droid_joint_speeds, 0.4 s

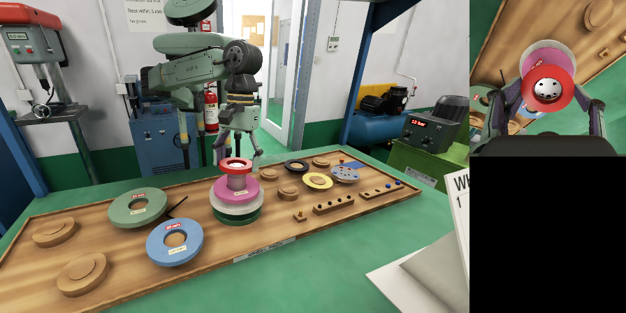R joints -4 111 -86 68 99 -100 -97, 727 379 153, 16 -2 -99, 18 98 1, 89. Torso joints 618. Base. Camera 1187 513 418, -85 -26 -45, -28 96 -1

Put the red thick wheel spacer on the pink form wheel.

[-0.02, -0.03, 0.01, -0.11, 0.02, -0.03, -0.08, 0.33, 0.000, 0.000, 0.000, 0.000]
